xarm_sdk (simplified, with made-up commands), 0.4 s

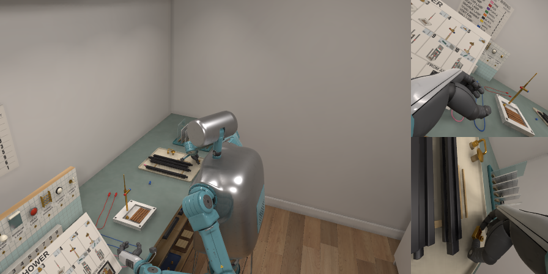R 386 -604 5, -43 -26 -87, 52 -85 0, 15, tips 17 26 107, 18 66 108, 6 45 65. L 348 303 111, 36 -89 -26, -93 -38 0, 31, tips 15 -23 125, 21 -70 125, 4 -70 125. Base. Camera -210 1093 1125, 28 -85 -46, -94 -34 6
right.set_servo_cartesian([385.9, -603.5, 5.4, -179.7, 30.1, 31.7])
right.set_gripper_position(132)
right.move_thumb(17.3, 25.7, 106.7)
right.move_index(17.7, 66.5, 108.0)
right.move_middle(6.4, 44.8, 64.9)
left.set_servo_cartesian([348.0, 302.7, 110.9, 179.4, -74.9, -67.2])
left.set_gripper_position(277)
left.move_thumb(15.4, -23.3, 124.7)
left.move_index(20.9, -69.5, 125.1)
left.move_middle(4.3, -69.6, 125.2)
base.move(0.0, 0.0, 0.0)

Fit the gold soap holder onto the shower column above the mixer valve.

right.set_servo_cartesian([386.4, -604.0, 20.2, -179.8, 30.1, 31.7])
right.set_gripper_position(114)
right.move_thumb(17.3, 25.8, 105.7)
right.move_index(17.7, 63.5, 107.0)
right.move_middle(6.4, 43.8, 66.9)
left.set_servo_cartesian([347.9, 302.8, 110.9, 179.5, -74.9, -67.3])
left.set_gripper_position(276)
left.move_thumb(15.6, -23.3, 124.7)
left.move_index(20.9, -69.8, 125.2)
left.move_middle(4.3, -69.3, 124.8)
base.move(0.0, -0.1, 0.0)
